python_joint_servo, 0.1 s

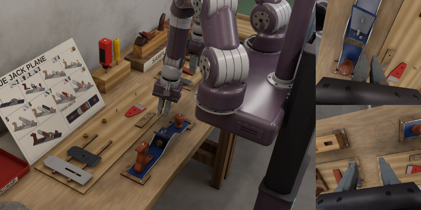R joints 14 31 29 121 -1 -2 -13, 320 -254 1018, 0 0 -100, 0 100 0, 49. L joints -41 36 53 83 -39 12 1, 322 1 943, 7 12 -99, 98 19 9, 13. Torso joints 905. Base. Camera -217 1038 1836, 38 -71 -59, -86 -51 5
right.servo_j([0.243, 0.544, 0.508, 2.113, -0.020, -0.028, -0.223])
right.gripper.move(0.049)
left.servo_j([-0.714, 0.623, 0.918, 1.457, -0.680, 0.214, 0.010])
left.gripper.move(0.013)
torso.move(0.905)
base.move(0.000, 0.000, 0.000)

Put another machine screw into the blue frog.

right.servo_j([0.243, 0.543, 0.509, 2.114, -0.020, -0.029, -0.223])
left.servo_j([-0.629, 0.832, 0.625, 1.451, -0.237, 0.314, -0.156])
